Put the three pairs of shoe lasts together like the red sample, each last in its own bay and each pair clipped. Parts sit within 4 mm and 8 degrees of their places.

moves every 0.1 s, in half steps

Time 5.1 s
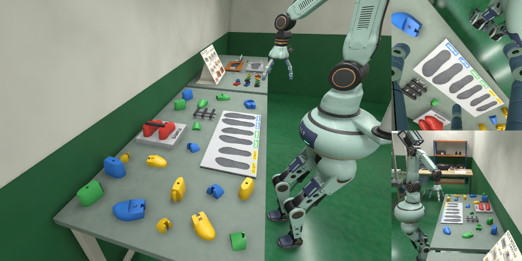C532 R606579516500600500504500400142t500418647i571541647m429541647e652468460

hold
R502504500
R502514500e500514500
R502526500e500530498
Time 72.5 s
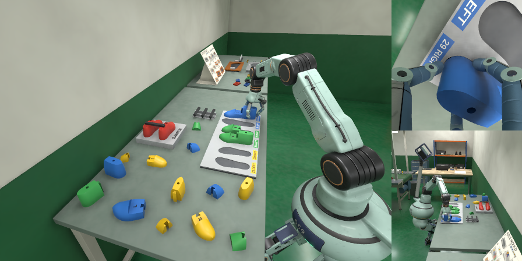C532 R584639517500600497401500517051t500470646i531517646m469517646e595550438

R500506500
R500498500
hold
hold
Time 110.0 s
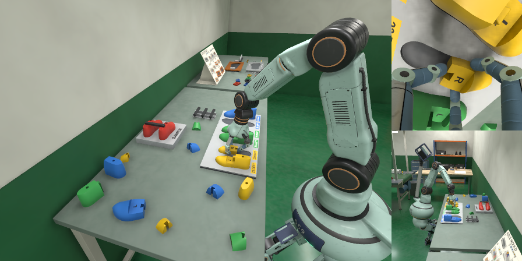C532 R544640435489599503405488529045t500476644i531514646m469514646e586520379

Rt500497500i502502500m497501500
Rt500495500i503503500m496502500
Rt500488501i506506500m494506500
Rt500488502i505506500m496506500
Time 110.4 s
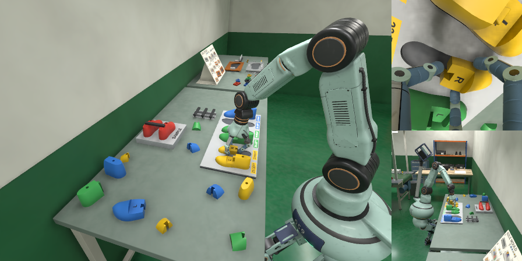C532 R544640435489599503405488529058t500467644i535518646m465518646e586520379

Rt500491502i502503500m499504500
Rt500495501
R500488500t500497501
R500472500
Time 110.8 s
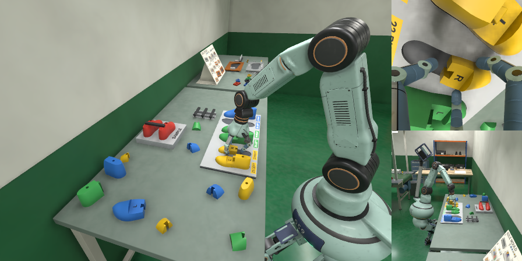C532 R544639435489599503405488529066t500460646i536520646m464520646e586520379

R500446498500502500500
R498424496500504500500
R499430486500512498500
R501450470498526496500t500501500i498500500m501500500
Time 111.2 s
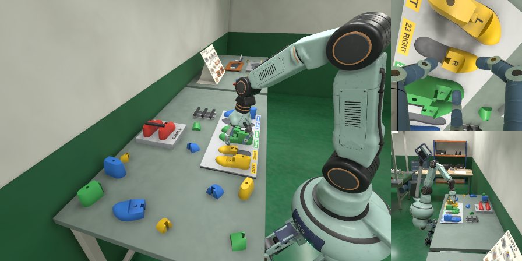C532 R544625432490599504407489536066t500459647i536520646m464520646e593517372

R501472446498548496500t500504500i496499500m504498500
R501490424500568496500t500501500i498500500m501499500
R500498408501580494500t500503500i496498500m504498500
R499500400502590496500t500499500i500500501m500500501
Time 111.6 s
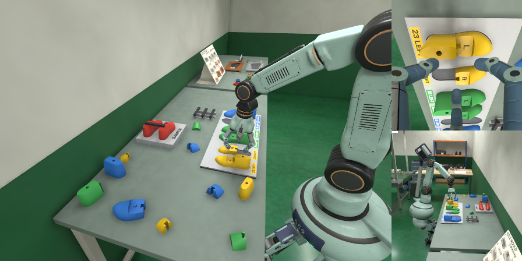C532 R544622415497600509438491578060t500462647i533519646m467519646e600515362

R499500398504592498500t500499500
R501500394506594497500t500499500
R501502394508592499500
R497504398510592499500
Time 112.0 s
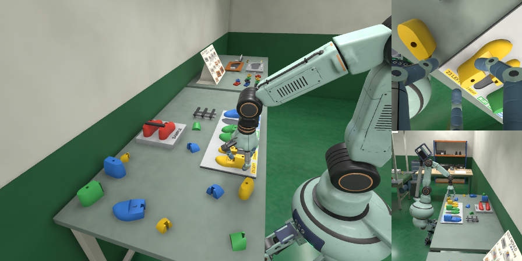C532 R544622393506599515502485599062t500461647i534520647m466519647e609514358

R497506402510588501500
R498508408510580505500
R500512430508562505500
R500516454504540502500
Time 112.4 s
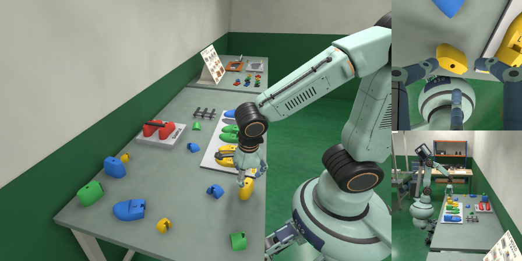C532 R544624376512598519552478583062t500461647i534520647m466519647e608513360

R500512478502520500500
R499504492
R500500498498502500500
R500500500
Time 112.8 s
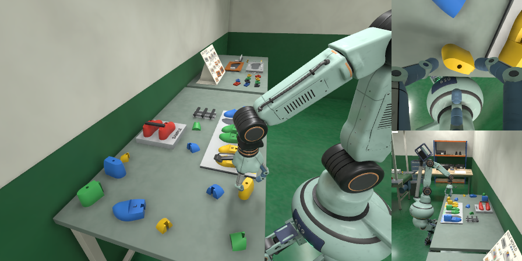C532 R544625374513597518557478579062t500461647i534520647m466519647e607514361

hold
R500506500
R500516500
R500530500
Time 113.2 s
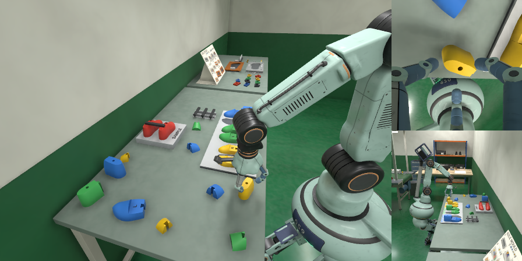C532 R544628374513598518557478579062t500461647i534520647m466519647e605514361

R500544500
R500548500
R500548498
R500538498
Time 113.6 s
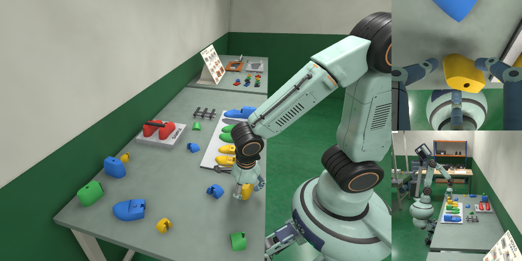C532 R544638374513597518557477579062t500461647i534520647m466519647e598515361

R500526500
R500512500
hold
hold
Rt500509500i491495499m509495499
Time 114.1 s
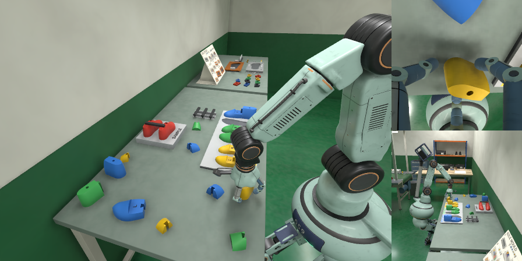C532 R543640374513598518557478579062t500461647i534520647m466519647e595516360

Rt500512500i489493499m511494499
Rt500512500i489493500m511494500
Rt500509500i493496500m507496500
Rt500501499i496498498m504498498
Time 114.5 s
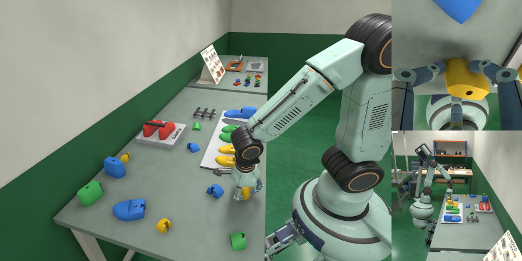C532 R543640374513598518557478579040t500473647i525514648m475514648e595516360

Rt500505497i490495495m510495495
Rt500510494i483491491m517491491
Rt500512495
Rt500511496m516492493
Rt500510496
hold
Ri484493493m516493493
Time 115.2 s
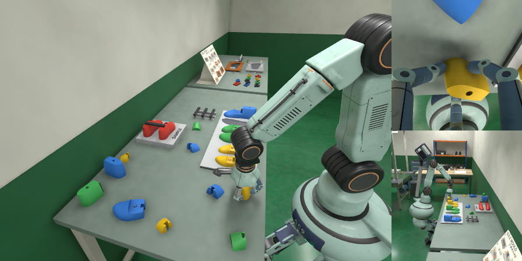C532 R543640374513598518557478579038t500474645i524513646m476513646e595516360

hold
R500494500
R500482500
R500464504500496500500
R503442514498490500500
